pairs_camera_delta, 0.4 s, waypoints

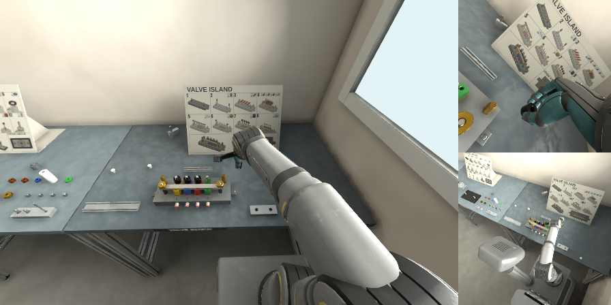R 32 36 596, 0 71 70, -2 -70 71, 16, tips 13 23 104, 18 50 105, 4 52 105. Base. Camera 550, 0 -72 -69

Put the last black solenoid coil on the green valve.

position x=-95 y=+19 z=-31 rotation rx=-0.1 ry=-0.2 rz=+0.2 grip=-15 thumb thumb_x=+1 thumb_y=+11 thumb_z=-3 index index_x=-1 index_y=-8 index_z=-3 middle middle_x=+0 middle_y=-4 middle_z=-1 | base forward=+0 left=+0 turn_left=+0.0
